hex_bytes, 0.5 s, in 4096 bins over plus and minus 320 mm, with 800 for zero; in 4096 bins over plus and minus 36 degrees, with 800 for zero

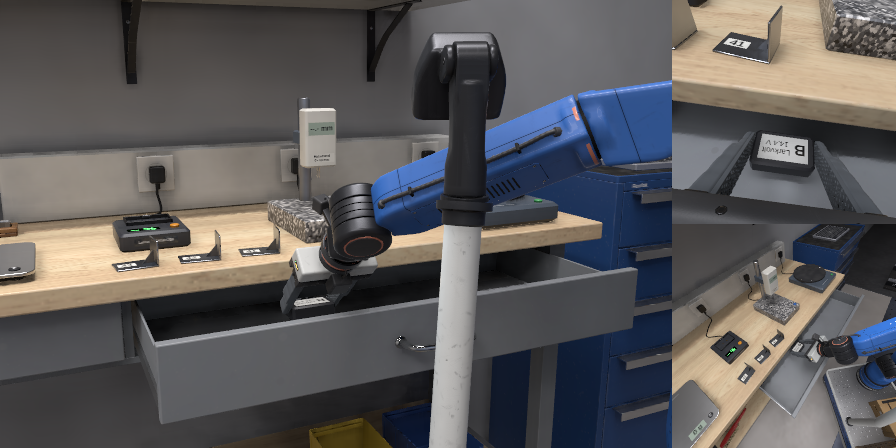R -49 388 1126, -30 68 67, 92 1 40, 80. Camera 1214, 0 21 98, 100 1 0

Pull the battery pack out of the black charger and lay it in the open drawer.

7DA80597C7F57F7809750
